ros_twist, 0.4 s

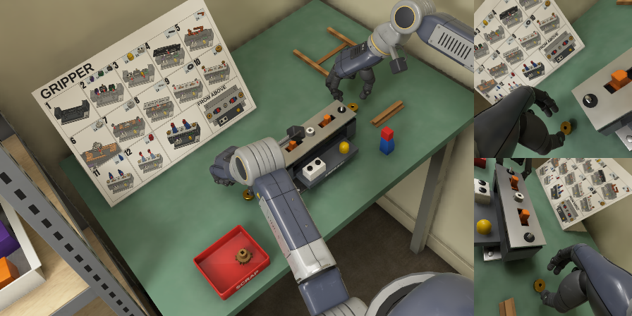R 615 -225 54, 0 0 -100, 71 70 0, 36, tips 15 22 124, 24 72 125, 6 73 125, -9 41 66, -22 39 60. L 595 104 52, 0 0 -100, -100 1 0, 35, tips 15 -22 124, 24 -72 125, 6 -72 125, -10 -40 65, -21 -39 59. Base. Camera 37 369 940, 55 -26 -79, -60 -79 -16

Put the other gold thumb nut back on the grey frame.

right_twist: {linear: {x: -0.004, y: -0.003, z: -0.024}, angular: {x: 0.00, y: 0.00, z: 0.00}}
right_gripper: {position: 0.031}
right_thumb: {thumb_x: 0.000, thumb_y: 0.011, thumb_z: -0.001}
right_index: {index_x: 0.001, index_y: -0.005, index_z: 0.000}
right_middle: {middle_x: 0.000, middle_y: -0.008, middle_z: -0.001}
right_ring: {ring_x: 0.000, ring_y: 0.000, ring_z: -0.003}
right_little: {little_x: -0.001, little_y: -0.001, little_z: -0.003}
left_twist: {linear: {x: -0.005, y: -0.002, z: -0.022}, angular: {x: 0.00, y: 0.00, z: 0.00}}
left_gripper: {position: 0.031}
left_thumb: {thumb_x: 0.000, thumb_y: -0.002, thumb_z: 0.000}
left_index: {index_x: 0.000, index_y: -0.002, index_z: -0.001}
left_middle: {middle_x: 0.000, middle_y: 0.002, middle_z: 0.000}
left_ring: {ring_x: 0.000, ring_y: 0.000, ring_z: 0.000}
left_little: {little_x: -0.001, little_y: 0.000, little_z: 0.001}
cmd_vel: {linear: {x: 0.000, y: 0.000}, angular: {z: 0.000}}
